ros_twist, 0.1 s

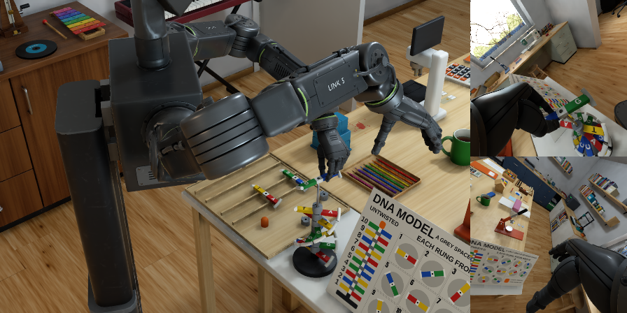R 461 -274 607, 0 0 -100, 100 0 0, 81, tips 13 -10 103, 18 89 104, 3 89 105, -11 90 102, -24 88 86. L 439 69 288, -10 -3 -99, -27 96 0, 4, tips 13 -26 104, 13 -47 105, 6 -38 53, -9 -36 47, -18 -35 42. Base. Camera 29 -1148 1266, 12 80 -58, 98 -18 -4

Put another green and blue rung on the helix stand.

right_twist: {linear: {x: 0.000, y: 0.000, z: 0.000}, angular: {x: 0.00, y: 0.00, z: 0.00}}
right_gripper: {position: 0.081}
right_thumb: {thumb_x: 0.000, thumb_y: 0.000, thumb_z: 0.000}
right_index: {index_x: 0.000, index_y: 0.000, index_z: 0.000}
right_middle: {middle_x: 0.000, middle_y: 0.000, middle_z: 0.000}
right_ring: {ring_x: 0.000, ring_y: 0.000, ring_z: 0.000}
right_little: {little_x: 0.000, little_y: 0.000, little_z: 0.000}
left_twist: {linear: {x: 0.005, y: -0.004, z: -0.021}, angular: {x: 0.00, y: 0.00, z: 0.00}}
left_gripper: {position: 0.000}
left_thumb: {thumb_x: 0.000, thumb_y: 0.000, thumb_z: 0.000}
left_index: {index_x: 0.000, index_y: 0.000, index_z: 0.000}
left_middle: {middle_x: 0.000, middle_y: 0.000, middle_z: 0.000}
left_ring: {ring_x: 0.000, ring_y: 0.000, ring_z: 0.000}
left_little: {little_x: 0.000, little_y: 0.000, little_z: 0.000}
cmd_vel: {linear: {x: 0.000, y: 0.000}, angular: {z: 0.00}}
